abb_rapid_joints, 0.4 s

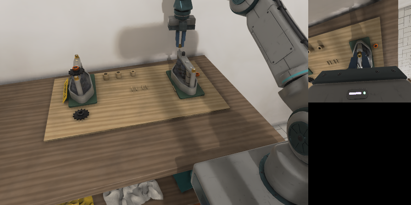R joints 5 60 22 48 -20 75 -157, 749 40 166, 0 0 -100, -20 -98 0, 12. Torso joints 554. Base. Camera -132 403 613, 74 -20 -64, -27 -96 -1
MoveAbsJ [5.3,59.9,22.2,47.9,-19.8,75.1,-156.6], vmax, fine, tool0;
g_MoveTo 12.3;
Set_torso [554.3];
Set_base [0.0,0.0,0.0];

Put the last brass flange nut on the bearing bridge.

MoveAbsJ [5.3,60.5,22.1,48.7,-20.0,73.7,-156.4], vmax, fine, tool0;
g_MoveTo 0.0;
